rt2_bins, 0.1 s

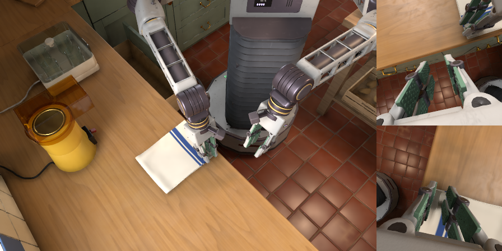R 722 -233 28, 19 17 -97, 70 -71 1, 22. L 729 -82 110, 27 -26 -93, -71 -71 -1, 32. Camera 1156 -202 907, -52 -10 -85, -9 99 -6

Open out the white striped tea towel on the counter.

0 129 128 127 128 128 128 228 128 128 128 128 128 128 183
